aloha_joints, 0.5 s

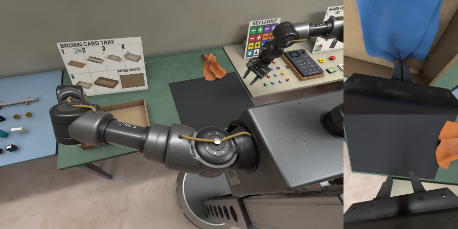R joints 100 32 -114 109 -65 3 54, 494 -212 902, 0 9 -100, 93 37 3, 45. L joints 84 67 -120 59 -47 20 -88, 481 674 797, 17 -8 -98, -2 100 -8, 2. Torso joints 736. Base. Camera -11 393 1606, 46 -15 -88, -22 -97 4
[1.468, 1.169, -2.098, 1.033, -0.822, 0.351, -1.540, 0.02, 1.741, 0.561, -1.988, 1.904, -1.134, 0.054, 0.941, 0.41, 0.736, 0.000, 0.000, 0.000]

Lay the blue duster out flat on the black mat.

[1.623, 1.255, -2.127, 1.194, -0.922, 0.277, -1.525, 0.02, 1.738, 0.562, -1.989, 1.904, -1.132, 0.050, 0.940, 0.41, 0.738, 0.000, 0.000, 0.000]
